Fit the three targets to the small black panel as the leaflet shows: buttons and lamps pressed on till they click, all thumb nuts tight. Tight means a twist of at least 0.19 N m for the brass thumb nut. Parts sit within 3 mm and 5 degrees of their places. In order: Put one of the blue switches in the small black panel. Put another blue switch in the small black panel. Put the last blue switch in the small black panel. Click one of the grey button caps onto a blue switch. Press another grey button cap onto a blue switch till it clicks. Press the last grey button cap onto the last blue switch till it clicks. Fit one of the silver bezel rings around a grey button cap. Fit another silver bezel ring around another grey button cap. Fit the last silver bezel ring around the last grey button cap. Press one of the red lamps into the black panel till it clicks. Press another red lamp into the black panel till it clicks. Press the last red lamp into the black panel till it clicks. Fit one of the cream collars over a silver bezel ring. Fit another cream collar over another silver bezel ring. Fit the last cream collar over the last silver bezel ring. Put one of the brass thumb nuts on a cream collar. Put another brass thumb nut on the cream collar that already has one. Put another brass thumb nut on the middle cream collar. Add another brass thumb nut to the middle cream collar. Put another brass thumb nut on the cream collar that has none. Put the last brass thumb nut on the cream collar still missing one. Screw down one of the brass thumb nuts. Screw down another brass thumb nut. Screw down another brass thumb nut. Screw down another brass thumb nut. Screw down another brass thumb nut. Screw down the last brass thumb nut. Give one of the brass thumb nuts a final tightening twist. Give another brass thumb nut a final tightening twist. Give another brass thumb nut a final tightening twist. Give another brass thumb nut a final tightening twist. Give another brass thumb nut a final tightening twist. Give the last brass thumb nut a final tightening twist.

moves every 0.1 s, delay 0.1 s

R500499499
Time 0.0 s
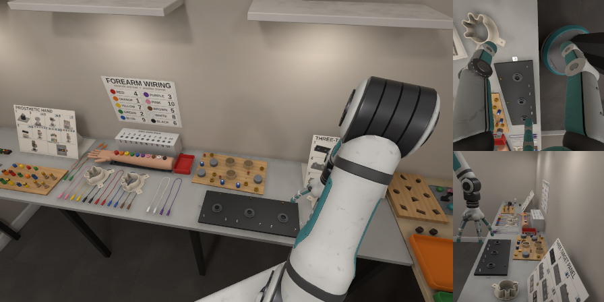C544 R588690375500600500407500464158t500410647i585472647m553573647r447573647l415472647e557547320 E479544

R493499503500502500500t500504500i496501500m498497500r502497500l504501500
R481499508500506500500t500507500i493502500m496494500r504494500l507502500
R468499514500510500500t500510500i491503500m494492500r506492500l509503500
R458499518500514500500t500510500i490503500m494491500r506491500l510503500
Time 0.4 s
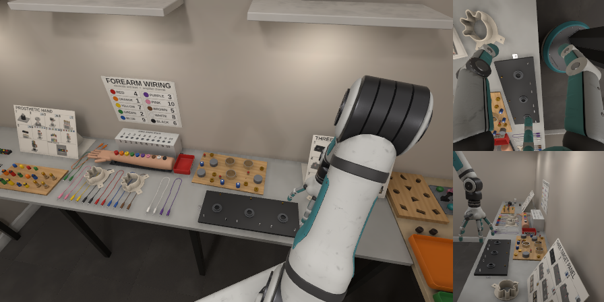C543 R581690378500600500404500472150t500417647i579474647m549567647r451567647l421474647e553547322 E479544

R452499521500516500500t500509500i490504500m494491500r506491500l510504500
R450500521501516500500t500507500i490504500m494491500r506491500l510504500
R451500521501516500500t500505500i490504500m493491500r507491500l510504500
R452499521500516501500t500505500i490503500m493491500r507491500l510503500
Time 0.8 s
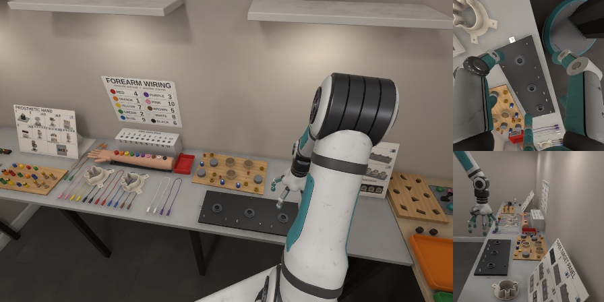C544 R560690388501600500400501495126t500427647i567479647m541556647r459556647l433479647e544548326 E479544

R451499521500516501500t500506500i489503500m493491500r507491500l510503500
R451499521500516501500t500507500i489503500m493491500r507491500l511503500
R451499521501516501500t500508500i489503500m493491500r507491500l511503500
R452499521501516501500t500509500i489504500m493491500r507491500l511503500
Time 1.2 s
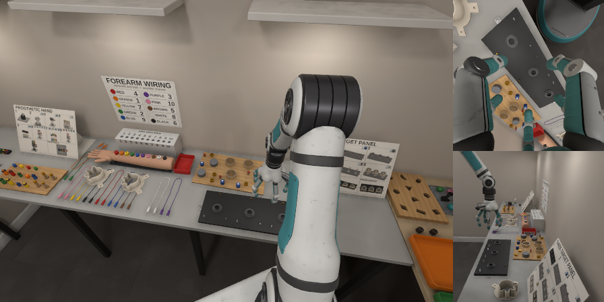C544 R539690397501600500402501519103t500435647i555482647m533546647r467546647l445482647e535550330 E479544

R452499521500516501500t500509500i489504500m493490500r507490500l511504500
R452500522500516500500t500509500i489504500m493490500r507490500l511504500
R452500522500516500500t500509500i489504500m493490500r507490500l511504500
R452499521501516501500t500510500i488504500m493490500r507490500l512504500
